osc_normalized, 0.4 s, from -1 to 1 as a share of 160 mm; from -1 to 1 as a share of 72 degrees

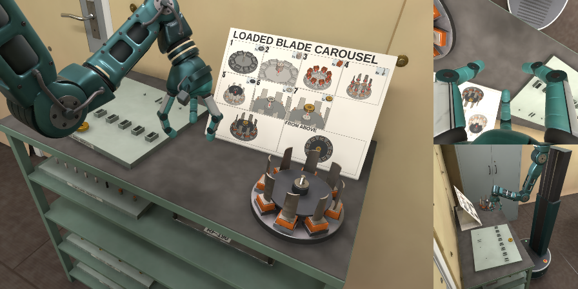R 390 -178 130, 0 -1 -100, 27 96 -1, 73, tips 0 -51 153, 36 21 153, -35 20 153. Base. Camera -165 -396 523, 77 22 -59, 30 -95 4

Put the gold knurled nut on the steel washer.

[0.080, 0.710, -0.127, 0.000, 0.000, 0.161, 0.31, 0.000, 0.093, 0.000, -0.022, -0.012, 0.001, 0.005, -0.007, 0.000, 0.000, 0.000, 0.000]
